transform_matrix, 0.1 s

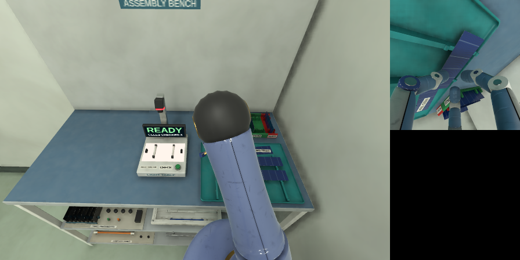R 564 20 63, 55 -20 -81, 82 -3 57, 22, tips 0 -19 146, 16 9 146, -16 9 146. Base. Head 0 46. Camera 21 151 737, 70 0 -72, 0 -100 0
matrix: 0.133 0.822 0.554 0.564 0.980 -0.026 -0.197 0.020 -0.147 0.569 -0.809 0.063; gripper: 0.022; thumb: 0.000 -0.019 0.146; index: 0.016 0.009 0.146; middle: -0.016 0.009 0.146
base: 0.000 0.000 0.000
head: 0.000 0.798

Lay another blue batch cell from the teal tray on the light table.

matrix: 0.119 0.821 0.559 0.566 0.983 -0.019 -0.181 0.008 -0.138 0.571 -0.809 0.049; gripper: 0.028; thumb: 0.000 -0.022 0.146; index: 0.019 0.011 0.146; middle: -0.019 0.011 0.147
